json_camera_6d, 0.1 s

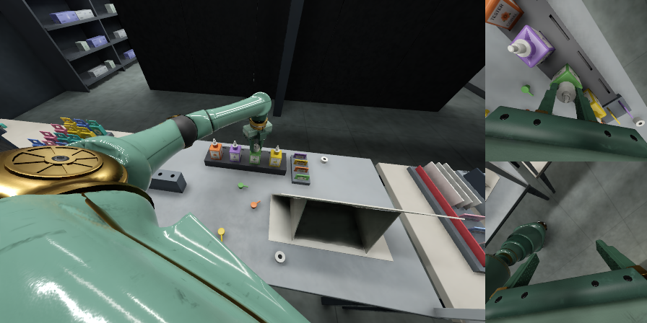R 549 376 -70, 0 66 75, 77 48 -42, 110. L 60 -64 728, 0 66 75, 89 -34 30, 33. Base. Head 39 49. Camera 635, 0 -66 -75
{"right": {"position": [0.549, 0.376, -0.070], "rotation": [0.634, -0.580, 0.512, 0.774, 0.476, -0.419], "gripper": 0.110}, "left": {"position": [0.060, -0.064, 0.728], "rotation": [-0.451, -0.670, 0.589, 0.892, -0.337, 0.301], "gripper": 0.033}, "base": [0.000, 0.000, 0.000], "head": [0.686, 0.851]}

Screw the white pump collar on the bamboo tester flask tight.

{"right": {"position": [0.549, 0.376, -0.069], "rotation": [0.634, -0.580, 0.512, 0.774, 0.475, -0.419], "gripper": 0.110}, "left": {"position": [0.059, -0.063, 0.729], "rotation": [-0.264, -0.724, 0.637, 0.964, -0.196, 0.177], "gripper": 0.001}, "base": [0.000, 0.000, 0.000], "head": [0.685, 0.850]}
